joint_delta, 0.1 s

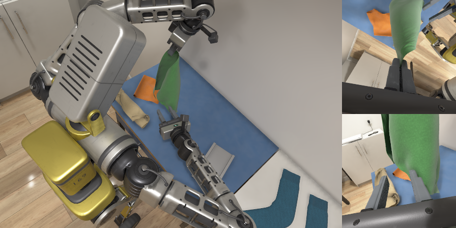R joints 78 77 -103 144 2 -4 -113, 331 -66 983, 40 89 -24, 91 -41 0, 39. L joints 146 -15 -131 47 -26 115 -32, 402 -4 1221, -8 30 -95, -97 -26 0, 2. Torso joints 370. Base. Camera -84 -361 1789, 45 28 -85, 67 -73 11

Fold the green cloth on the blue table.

R491473514499500474506496 L500500500500500500500501 B500500500
